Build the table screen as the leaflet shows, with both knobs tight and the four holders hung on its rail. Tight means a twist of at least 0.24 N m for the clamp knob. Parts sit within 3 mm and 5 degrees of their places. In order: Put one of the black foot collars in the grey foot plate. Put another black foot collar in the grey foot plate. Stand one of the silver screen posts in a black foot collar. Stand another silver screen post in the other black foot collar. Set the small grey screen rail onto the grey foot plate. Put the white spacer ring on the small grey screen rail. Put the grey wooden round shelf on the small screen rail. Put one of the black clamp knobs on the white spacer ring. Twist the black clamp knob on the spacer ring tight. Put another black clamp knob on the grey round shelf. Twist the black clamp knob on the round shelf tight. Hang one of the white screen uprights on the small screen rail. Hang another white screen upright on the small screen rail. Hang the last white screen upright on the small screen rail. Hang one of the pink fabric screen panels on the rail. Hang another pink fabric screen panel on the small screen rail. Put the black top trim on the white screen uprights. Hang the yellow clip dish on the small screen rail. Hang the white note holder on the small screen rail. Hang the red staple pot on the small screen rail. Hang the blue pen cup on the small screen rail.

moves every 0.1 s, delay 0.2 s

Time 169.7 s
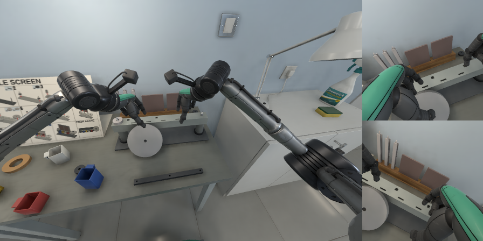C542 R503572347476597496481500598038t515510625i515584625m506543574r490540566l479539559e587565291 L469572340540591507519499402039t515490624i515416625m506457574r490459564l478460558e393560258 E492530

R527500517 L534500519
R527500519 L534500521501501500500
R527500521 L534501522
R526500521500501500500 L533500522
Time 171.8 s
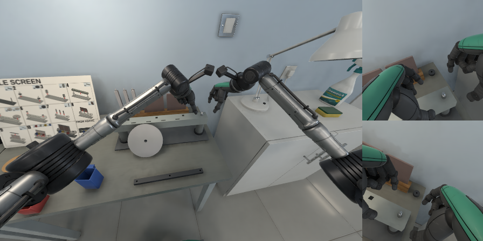C542 R539576368475597497485499599040t515509625i515585625m506543575r490540566l479539559e602562282 L517576364540591506515500401039t515490624i515416625m506457574r490460566l478460559e437558285 E492530

Rt500485498i506511499m501558534
Ri504508498m501544513
Rm501520500
Rm500507499
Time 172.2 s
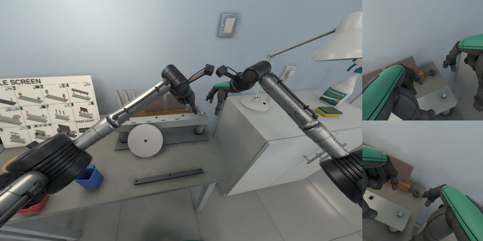C542 R539576368475597497485499599094t515490624i522603625m506594626r490540566l479539559e602562282 L517576364540591506515500401039t515490624i515416625m506457574r490460566l478460559e437558285 E492530

hold
Rt500505501i501500500m500498500 Li500501500
R499498496499501501500t500511501i500495500m500492500 L497498498t500499500
R497495492498501503500t500515501i500490500m500488500 L492496495t500494500i500506500m500500499r500500499
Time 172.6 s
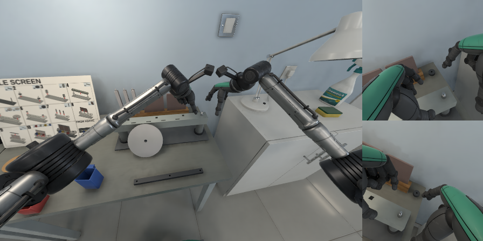C542 R539576368475597497485499599096t515488623i523603625m506606625r490540566l479539559e602562282 L517576364540591506515500401039t515490624i515416625m506457574r490460566l478460559e437558285 E492530

R496491486496502505500t500513500m500488500 L485493491500500501500t500497500i500503500m499500500r499500500
R494489481495502507500t500512500i500495498m500488500 L480490489500501502500t500497500i500503500m499500500
R493488477495503509500t500513500i500494499m500488500 L476488487500501502500t499500500i500499500m500500501
R493489476494503510500t500514500i500489500m500488500 L474488485499501502500t499500500
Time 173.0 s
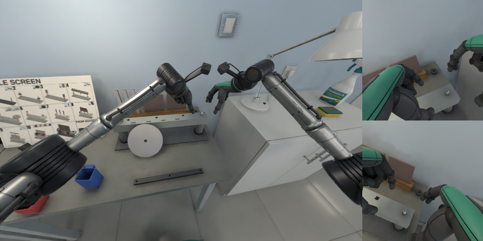C542 R537573364471595494487502599072t515505624i523592626m506592625r490540566l479539559e602562281 L512574362540592506515500401033t515487625i515420625m506457574r490460566l478460559e434559285 E492530

R493490477493503510500t500512500i500488500m500488500 L474489484499501503500t501500500r501500500l501501500
R492492479493503510500t500503500i500488500m500489500 L474490484t501500500e477496493
R492495482493503510500t500502500i500490500m500495500 L474490485499501502500e476496492
R492497485493503510500t500502500i500495500m500497500 L473491486499501502500
